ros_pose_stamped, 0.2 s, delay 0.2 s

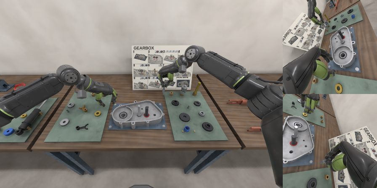R 610 -129 136, 0 0 -100, 50 87 0, 0, tips 16 35 124, 24 50 125, 6 48 125, -10 43 56, -22 42 51. L 496 169 107, 0 0 -100, -51 86 0, 34, tips 15 -22 124, 24 -71 125, 6 -71 125, -10 -40 66, -22 -39 59. Base. Head 0 43. Camera 106 0 535, 73 0 -68, 0 -100 0
right_pose: {position: {x: 0.6096, y: -0.1286, z: 0.1356}, orientation: {x: 0.256, y: 0.967, z: -0.002, w: 0.001}}
right_gripper: {position: 0.0000}
right_thumb: {thumb_x: 0.0159, thumb_y: 0.0348, thumb_z: 0.1236}
right_index: {index_x: 0.0240, index_y: 0.0502, index_z: 0.1255}
right_middle: {middle_x: 0.0055, middle_y: 0.0479, middle_z: 0.1248}
right_ring: {ring_x: -0.0099, ring_y: 0.0431, ring_z: 0.0559}
right_little: {little_x: -0.0219, little_y: 0.0418, little_z: 0.0509}
left_pose: {position: {x: 0.4963, y: 0.1688, z: 0.1073}, orientation: {x: 0.266, y: -0.964, z: 0.000, w: 0.001}}
left_gripper: {position: 0.0337}
left_thumb: {thumb_x: 0.0150, thumb_y: -0.0225, thumb_z: 0.1242}
left_index: {index_x: 0.0241, index_y: -0.0714, index_z: 0.1252}
left_middle: {middle_x: 0.0065, middle_y: -0.0710, middle_z: 0.1249}
left_ring: {ring_x: -0.0099, ring_y: -0.0403, ring_z: 0.0658}
left_little: {little_x: -0.0217, little_y: -0.0386, little_z: 0.0593}
base: {forward: 0.0000, left: 0.0000, turn_left: 0.000}
head: {pan: -0.001, tilt: 0.751}

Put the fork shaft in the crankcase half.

right_pose: {position: {x: 0.5714, y: -0.0696, z: 0.1369}, orientation: {x: 0.256, y: 0.967, z: -0.001, w: -0.001}}
right_thumb: {thumb_x: 0.0160, thumb_y: 0.0429, thumb_z: 0.1219}
right_index: {index_x: 0.0220, index_y: 0.0455, index_z: 0.1238}
right_middle: {middle_x: 0.0054, middle_y: 0.0441, middle_z: 0.1228}
right_ring: {ring_x: -0.0099, ring_y: 0.0432, ring_z: 0.0555}
right_little: {little_x: -0.0215, little_y: 0.0418, little_z: 0.0510}
left_gripper: {position: 0.0338}
left_thumb: {thumb_x: 0.0150, thumb_y: -0.0226, thumb_z: 0.1243}
left_middle: {middle_x: 0.0064, middle_y: -0.0710, middle_z: 0.1249}
left_ring: {ring_x: -0.0099, ring_y: -0.0402, ring_z: 0.0654}
left_little: {little_x: -0.0215, little_y: -0.0386, little_z: 0.0593}
base: {forward: -0.0002, left: -0.0002, turn_left: 0.000}
head: {pan: 0.001, tilt: 0.751}
